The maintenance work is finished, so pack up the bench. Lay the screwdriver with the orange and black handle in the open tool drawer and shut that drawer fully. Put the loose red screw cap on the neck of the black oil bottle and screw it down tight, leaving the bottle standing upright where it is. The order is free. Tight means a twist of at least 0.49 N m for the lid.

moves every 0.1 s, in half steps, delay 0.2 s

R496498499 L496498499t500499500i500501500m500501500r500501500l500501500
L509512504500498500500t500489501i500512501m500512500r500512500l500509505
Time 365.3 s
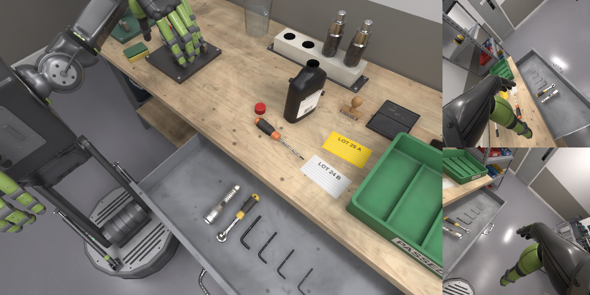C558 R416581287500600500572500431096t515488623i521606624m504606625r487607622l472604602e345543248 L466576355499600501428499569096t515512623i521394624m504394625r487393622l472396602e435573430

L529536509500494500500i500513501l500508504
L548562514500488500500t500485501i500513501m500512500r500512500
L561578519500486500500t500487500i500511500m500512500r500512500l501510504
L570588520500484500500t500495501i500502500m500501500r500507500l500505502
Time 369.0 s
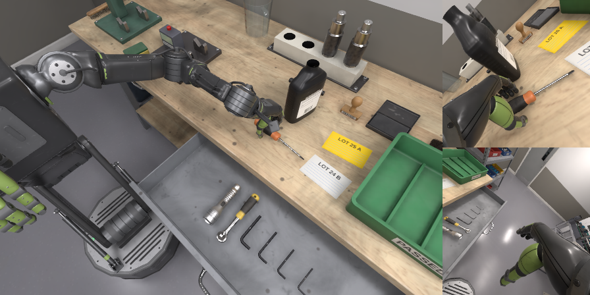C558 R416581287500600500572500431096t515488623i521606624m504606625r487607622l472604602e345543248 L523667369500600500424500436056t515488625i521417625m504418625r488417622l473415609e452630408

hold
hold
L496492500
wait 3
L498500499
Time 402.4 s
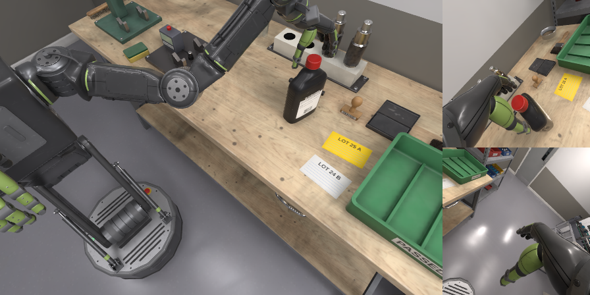C558 R416581287500600500572500431096t515488623i521606624m504606625r487607622l472604602e345542248 L551614387506600493409502460089t515505624i521401625m504402626r488401622l472401605e466606360

L487496495486436486500
L487498495486436486500
L487500495486434486500
L487500495486434486500
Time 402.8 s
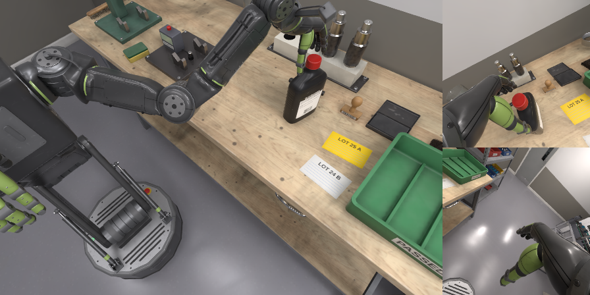C558 R416581287500600500572500431096t515488623i521606624m504606625r487607622l472604602e345542248 L549614386522597489438505421089t515505624i521401625m504402626r488401622l472401605e464612353

L484504492488438481500
L476510489496442471500
L471520485503444463500
L470524484507446460500
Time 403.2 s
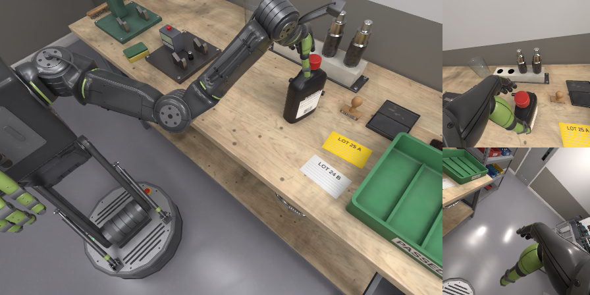C558 R416581287500600500572500431096t515488623i521606624m504606625r487607622l472604602e345542248 L547615384543590497487503401089t515505624i521401625m504402626r488401622l472401605e461617346

L472526483507446460500
L476526485507446460500
L482530487508446460500
L485534490509450459500
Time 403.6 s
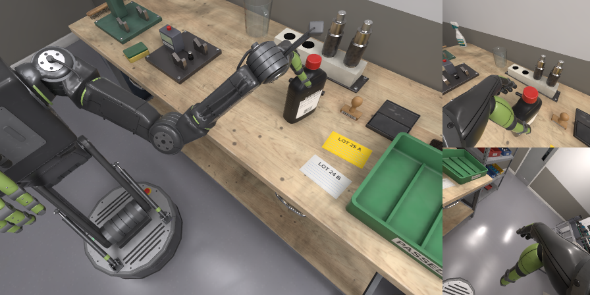C558 R416581287500600500572500431096t515488623i521606624m504606625r487607622l472604602e345542248 L543620382563575519522506403089t515505624i521401625m504402626r488401622l472401605e456628341

L491544495512462457500
L504564506518480458500
L520572516520494463500
L528560523514498473500
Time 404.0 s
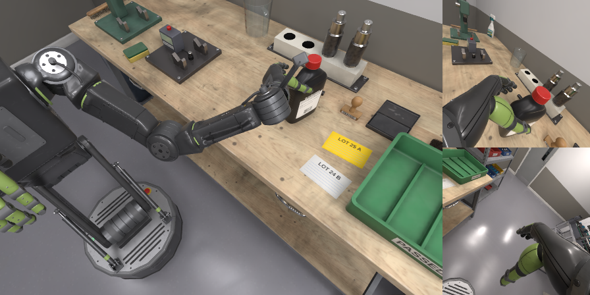C558 R416581287500600500572500431096t515488623i521606624m504606625r487607622l472604602e345542248 L541628381573551545552501415089t515505624i521401625m504402626r488401622l472401605e452636341

L532542523507500486500
L529526519
L520514514
L508504507
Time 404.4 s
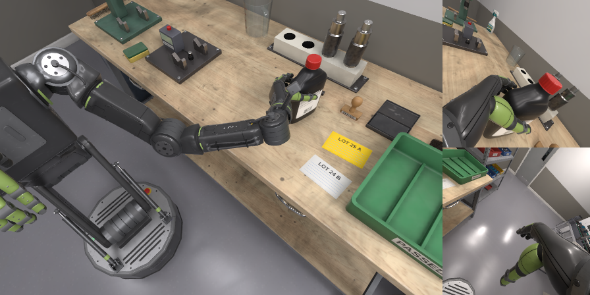C558 R417581287500600500572500431096t515488623i521606624m504606625r487607622l472604602e345542248 L549641386580534550553501415089t515505624i521401625m504402626r488401622l472401605e451642349

L499500502
hold
hold
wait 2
L497494501
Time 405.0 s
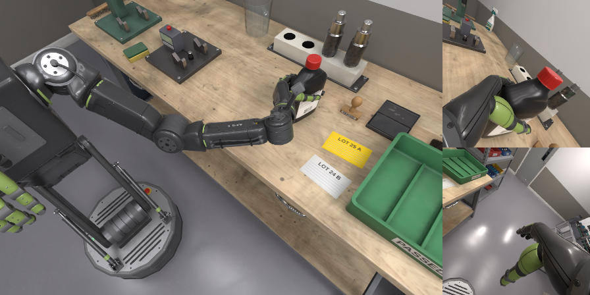C558 R416581287500600500572500431096t515488623i521606624m504606625r487607622l472604602e345542248 L550642387580534550553500415089t515505624i521401625m504402626r488401622l472401605e452641350

hold
hold
L498496499
hold
Lt500497500i500503500m500503500r500503500l500503501
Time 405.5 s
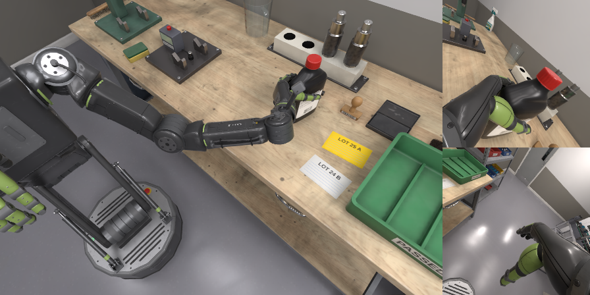C558 R416581287500600500572500431096t515488623i521606624m504606625r487607622l472604602e345542248 L551641387580534550553500415089t515505624i521401625m504402626r488401622l472401605e452641350

Lt500495500i500505500m500504500r500505500l500504502
Lm500504500l500503501
Lt500496500i500504500m500504500r500505500l500504502
Lt500496500i500504500m500504500r500505500l500504502
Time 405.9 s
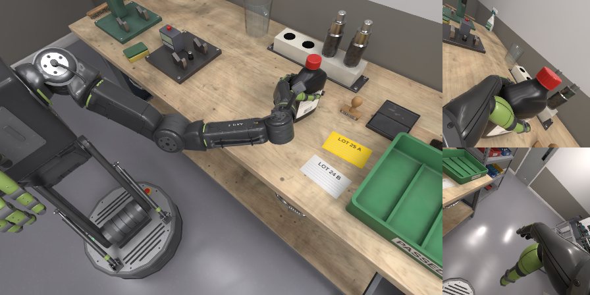C558 R416581287500600500572500431096t515488623i521606624m504606625r487607622l472604602e345542248 L551641387580534550553500415082t515502625i521405626m504405626r488405622l472404607e453640350

Lt500496500i500504500m500505500r500505500l500506502
Lt500496500i500504500m500505500r500505500
Lt500496500i500504500m500505500r500505500l500506501
Lt500496500i500504500m500505500r500505500l500504500
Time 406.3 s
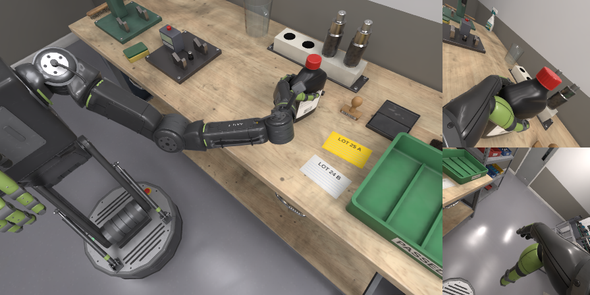C558 R416581287500600500572500431096t515488623i521606624m504606625r487607622l472604602e345542248 L551641387580534550553500415072t515497625i521410626m504410626r488410622l473410609e453640350

Lt500496500i500504500m500505500r500505500l500503500
Lt500496500i500505500m500505500r500505500l500503500
Lt500501500i500505500m500505500r500505500l500504500
Li500505500m500505500r500505500
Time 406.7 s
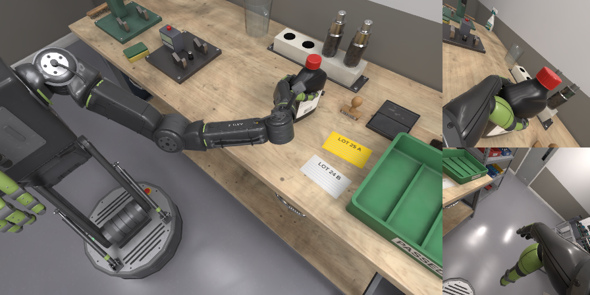C558 R416581287500600500572500431096t515488623i521606624m504606625r487607622l472604602e345542248 L551641387580534550553500415063t515494625i521415625m504416626r488416622l473416610e453640350

Li500505500m500506500r500505500l499503500
Li500505500m500506500r500505500l499503500
Li500505500m500506500r500505500l500503500
Li500505500m500501500r500505500l500503500
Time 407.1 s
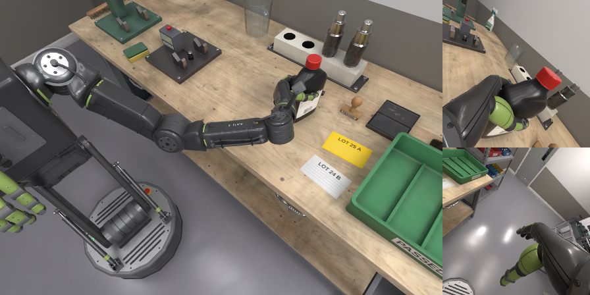C558 R416581287500600500572500431096t515488623i521606624m504606625r487607622l472604602e345542248 L551641387580534550553500415058t515495625i521421626m504423626r488422622l473420610e453640350

Li500505500r500499500l500504500
Li500505500m500499499r500499500
Lt500495500i500502499m500503499r500501500l500506500
Lt501482499i500508498m500506498
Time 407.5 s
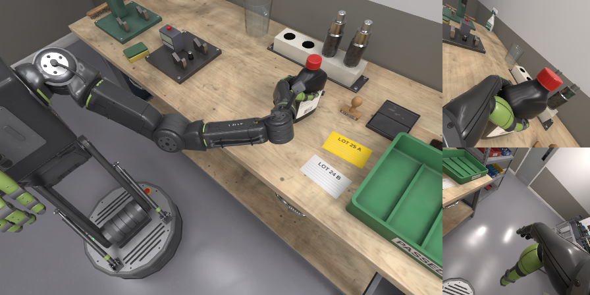C558 R416581287500600500572500431096t515488623i521606624m504606625r487607622l472604602e345542248 L551641387580534550553501415056t515496624i521426626m504424626r488425622l472424610e453640350

Lt502470497i499514497m500509498r500504499l500500499
Lt502464495i499517496m501510498r500505499l501501500
Lt502464494i499518496m501511498
Li500519496l500503500
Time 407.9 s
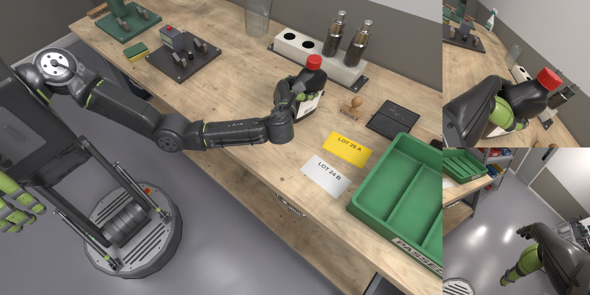C558 R416581287500600500572500431096t515488623i521606624m504606625r487607622l472604602e345542248 L551641387580534550553501415052t515493624i521427625m504426625r488426622l472426609e453640350

Lm500511497l500502500
Rt500502501i500498501m500498500r500498500l500498501
Rt500511501i500488501m500488500r500488500l500491505 L496482500
Rl500492504 L494460498
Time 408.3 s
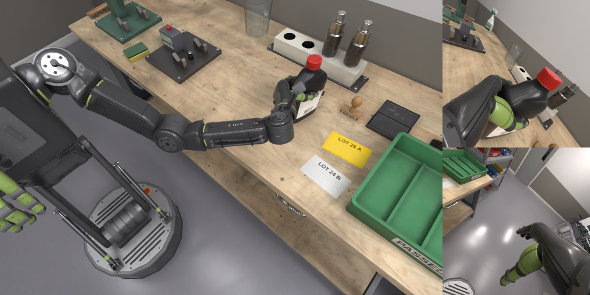C558 R416581287500600500572500431096t515488623i521606624m504606625r487607622l472604602e345542248 L551641387580534550553501415052t515493625i521427626m504426625r487426622l472426609e453640350

Rt500513500i500488500m500488500r500489500l501493503 L480444484499506497500
Rt500512500i500489500m500488500r500488500l501489503 L459436467500514496500
Rt500503500i500499500m500499500r500493500l500496502 L436456448501522498500
Rt500513500i500493500m500496500r500492500l499495501 L420472434501530496500e434576499
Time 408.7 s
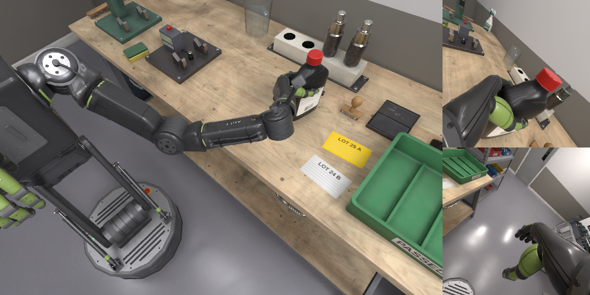C558 R417581287500600500572500431072t515503624i521590625m504591625r488592622l473591609e344542248 L548634384582535546549500413052t514493625i521427626m504426625r487426622l472426609e449643347

Rt500504500i500496500m500495500l499499499 L415488423501534496500e437582538
Rt500513500i500494500m500495500l499499499 L418490422501536498500e447570557
R501504498500486500500t500499500i500499500m500499500l499503499 L420492423501536498500e456556556
R504508491500468500500m500498500l499504499 L418492422501536498500e453546540
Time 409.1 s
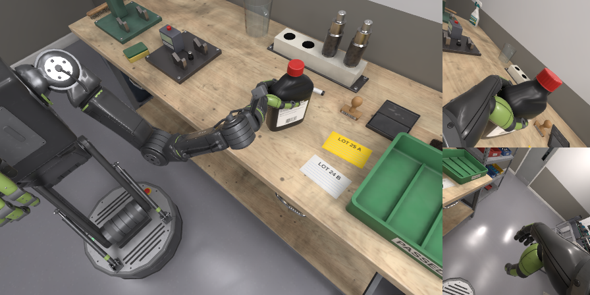C558 R416581287500600500572500431058t515511624i521584626m504586625r488584622l473583611e344542248 L533631369590534528529500404052t514493625i521427626m504426625r487426622l472426609e438656348

R504512482500452500500l499504498 L417490420501536498500e459536536
R506516479501442498500m500498500 L418490418501536498500e461528530
R508518478501436498500 L419492420501536498500e458526516
R510518480500434500500 L419494420501536498500t505465494i499518495e454524504
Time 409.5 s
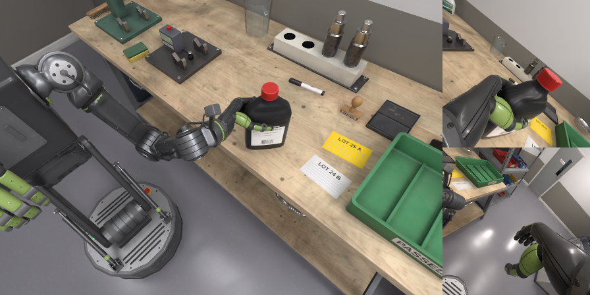C558 R418584284500600500591500458058t515511624i521584626m504584625r488584622l473583611e343550239 L514632349594534500499501400052t514493625i521427626m504426626r487426622l472426610e426668359

R510518480500436500500 L420492423499536497500e455522500
R510518480501434498500 L421494421499536497500e458518499
R508518479500434500500 L421496419499536497500e471512510
R508518479500434500500 L421500419501536498500e486508520
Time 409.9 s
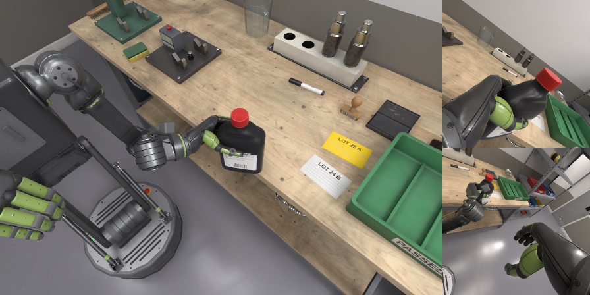C558 R421587280500600500600500499058t515511624i521584626m504584625r488584622l473583611e342559231 L498632333591534477476501403052t514493625i520427626m503426625r487426622l472426610e418672360

R510518480500434500500 L423506420500536500500e481510516
R510520480500434500500 L426512419498538499500e471512508
R510518480500432500500 L425514416498538499500e470512506
R510518480501432498500 L424516418499536497500e496504516
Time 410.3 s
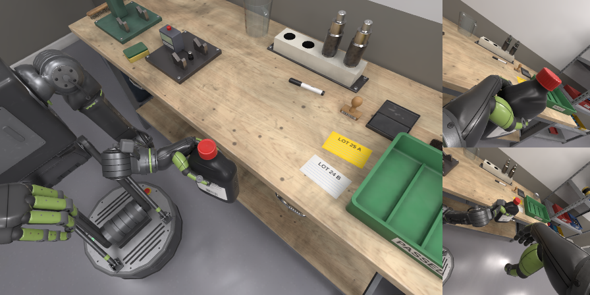C558 R424592275500600500589500546058t515511624i521584626m504584625r488584622l473583611e344572225 L481634315582534454451501413052t514493625i520427626m503426625r487426622l472426610e412675363

R510518480501434498500 L423516420501536498500e503502516
R511518483500434500500 L424518423500538500500e490502509
R509518486500434500500 L424516424498536499500e504500508
R510520491498434499500 L424516429498534499500e517496506
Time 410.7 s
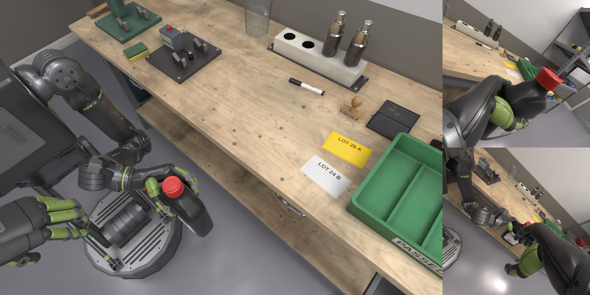C558 R427596270500600501551500586058t515511624i521584626m504584625r488584622l473583611e354583227 L462640294564534431427502432052t514493625i520427626m503426625r487426622l472427610e408676366

R513526494498440499500 L432514436500532500500e509500499
R516532497500446500500 L440512443500530500500e497502497
R515534499500452500500e544498542 L447510452500526500500e514496497
R514530503498458499500e538492540 L453508459500522500500e527492495
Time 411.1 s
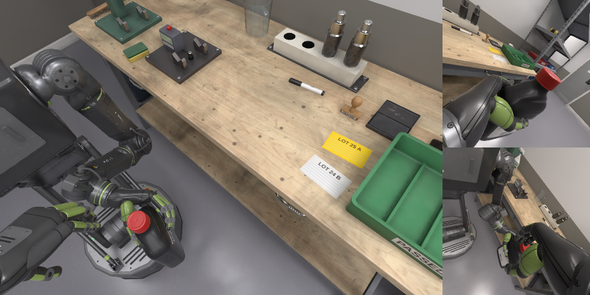C558 R430601269500600500513500599058t515511624i521584626m504584625r488584622l473583611e362585233 L448644281549533419414502449051t514493625i520427626m503426625r487426622l472427610e409676366

R513524505498466499500e533492538 L464504465500518500500e522494493
R508520507500474500500e527492531 L470502472500514500500e507498494
R503510503500484500500e516492521 L478498483500510500500e501500496
R499502502 Le501500498
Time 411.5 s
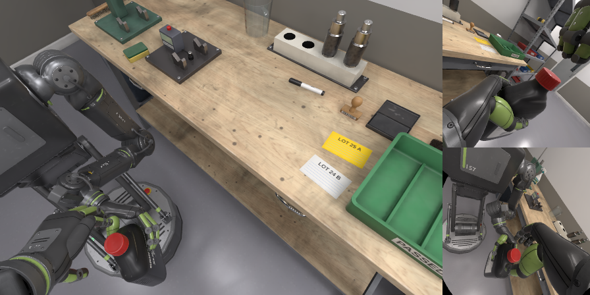C558 R433608269500600500484500599058t515511624i521584626m504584625r488584622l473583611e371585241 L439646272536534413407502463051t514493625i520427626m503426625r487426622l472427610e412675365

hold
hold
hold
hold
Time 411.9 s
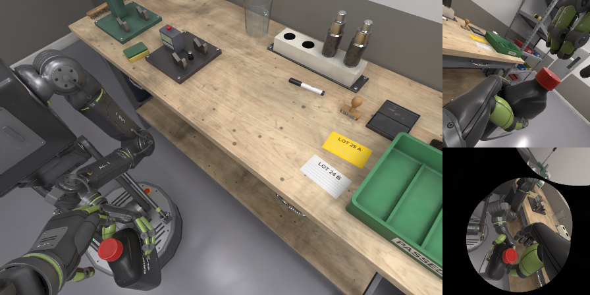C558 R434609269500600500479500598058t515511624i521584626m504584625r488584622l473583611e372584243 L437647271533534412406502466051t515493625i520427626m503426625r487426622l472427610e412675365

L497496501
R493496502
L497496501
hold
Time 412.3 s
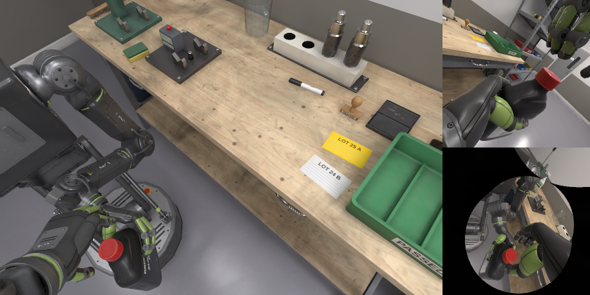C558 R434609269500600500479500598058t515511624i521584626m504584625r488584622l473583611e372584243 L437647271533534412406502466051t515493625i520427626m503426625r487426622l472427610e412675365

hold
R502514505t500502500i500499500m500499500r500499500l500502498
R508532507498500499500t500506500i500497500m500498500l500502498
R506538507t500503500i500499500m500499500l499502498
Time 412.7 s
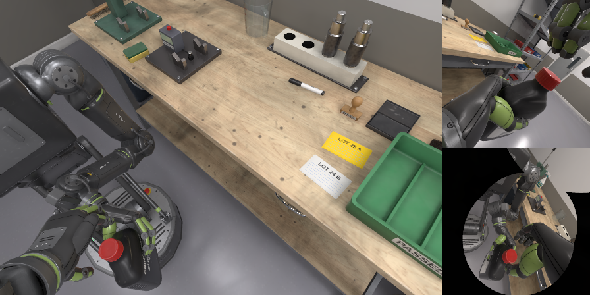C558 R434610270500600500479500598058t515511624i521584626m504583625r488584622l473583611e372584243 L437647271533534412406502466051t515493625i520427626m503426625r487426622l472427610e412675365

R501534503t500499500
R497528501
R496522500
R496512500l500501500
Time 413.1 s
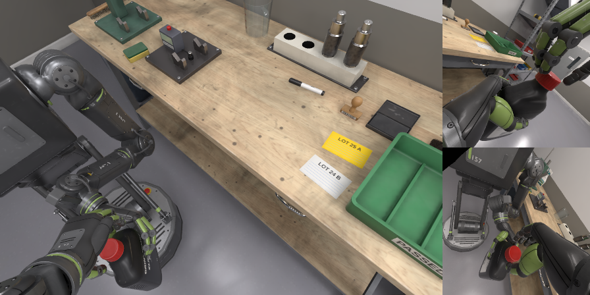C558 R435617270500600499479501598054t515513624i521582626m504582625r488583622l473584610e373588243 L437647271533534412406502466051t515493625i520427626m503426625r487426622l472427610e412675365

hold
hold
hold
Rt500505500i500495500m500495500r500495500l500495500
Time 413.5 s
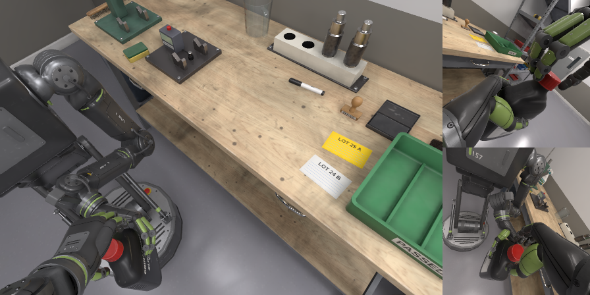C558 R435620270500600500479500598056t515512624i521582626m504582625r488583622l472585609e373590242 L437647271533534412406502466051t515493625i520427626m503426625r487426622l472427610e412675365

hold
Ri500495500m500495500r500495500l500495500
Rt500504500i500495500m500495500r500495500l500495500 Lt503465494l499502500
Rt500504500i500495500m500495500r500495500l500495500
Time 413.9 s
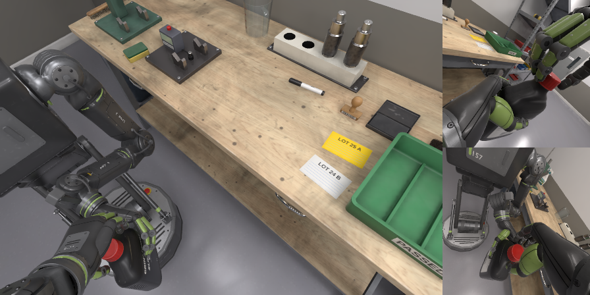C558 R435620270500600500479500598048t515515624i521578626m504578626r488579622l472580609e373590242 L437647271533534412406502466051t515493625i520427626m503426625r487426622l472427610e412675365

Rt500504500i500494500m500495500r500495500l500495500
Rt500504500i500494500m500494500r500494500l500495500
Rt500504500i500494500m500499500r500495500l500495500 Lm501511497l501503500
Rt500504500i500494500r500494500l500495500
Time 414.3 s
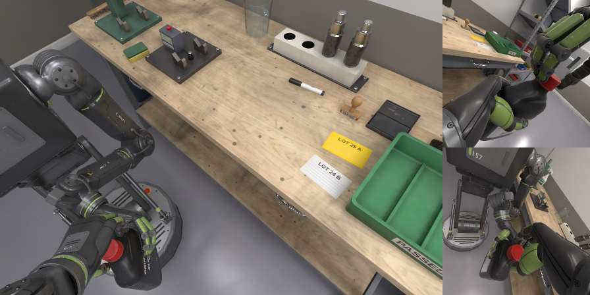C558 R435620270500600500479500598038t515519624i521572626m504573626r488573622l472575609e373590242 L437647271533534412406502466051t514493625i520427626m503426625r487426622l471427610e412675365

Rt500500499i500494500r500494500l500495500
Rt500505499i500497499m500497499r500495500l500495500
Rt501516496i500492497m500494498
Rt502527493i499488496m500492498
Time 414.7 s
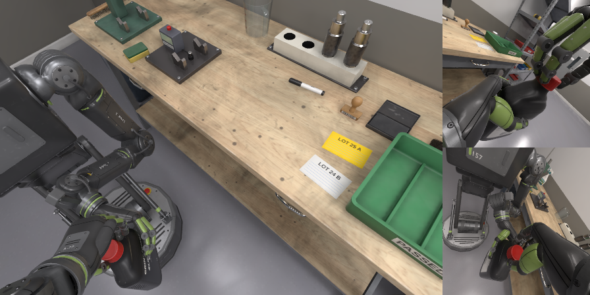C558 R435620270500600500479500598034t515521624i521567626m504573626r488566622l472568609e373590242 L437647271533534412406502466051t514493625i520427626m504427625r487426622l472427610e412675365

Rt503529491i499485495m500491497
Rt502528491i499484495m500490497r500499500
R497498503500508500500t502528491i499482495m501488497r500495498l501499500
R497498503500522500500t502529490r500494498 L497494501498500499500
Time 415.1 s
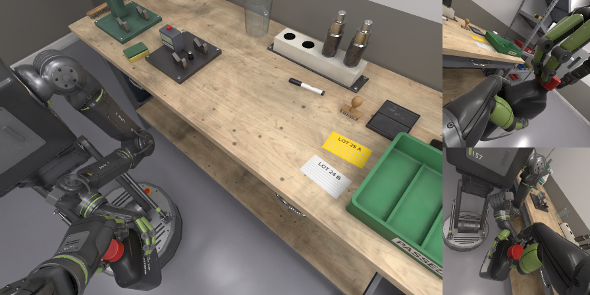C558 R435620270500600500479500598029t516525624i521567625m504572625r488564622l472566609e373590242 L437647271533534412406502466051t514493625i520427626m504427626r487426622l472427610e412675365

R497498503501540498500e467500464
R497498503501558498500t502531489i500483494r501496499
R494498504500568500500
R496498505500570500500m500489496
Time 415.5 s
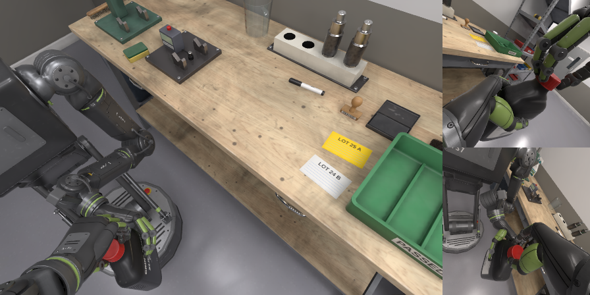C558 R435620271500600499507501600029t515525624i521566625m504571626r487563621l473565609e366590235 L438647270533533412406502466051t514493625i520427626m504427626r487426622l472427610e412675365

R498498506501570498500 L497494503
R500498506501572498500e450478468
R500498504500572500500
R500498504500570500500
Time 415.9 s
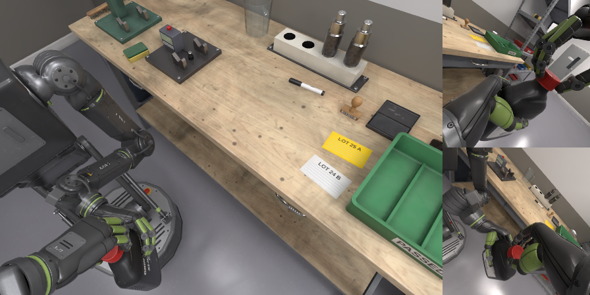C558 R435620271500600500550500587028t515525624i522565625m504571625r488563622l473565609e358590228 L437647270533533412406502466051t514493625i520427626m504427626r487426622l472427610e412675365

R500498504500570500500
R500498504500570500500
R500498504500570500500e486446508
R503498503500572500500
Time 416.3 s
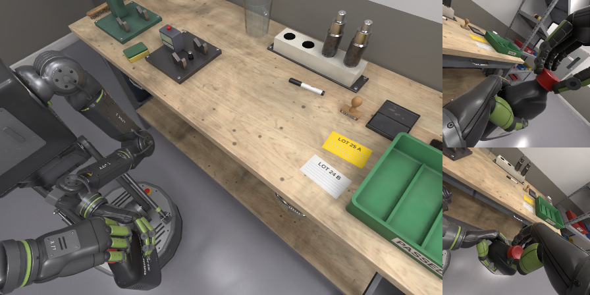C558 R436620272500600500587500550028t515525624i522565625m504571625r488563622l473565609e349582225 L437647270533533412406502466052t514493625i520427626m504427626r487426622l472427610e412675364

R503498503500572500500
R501498503500572500500
R501498503500570500500
R504498501500572500500e529458543 Lt505464493m500511496
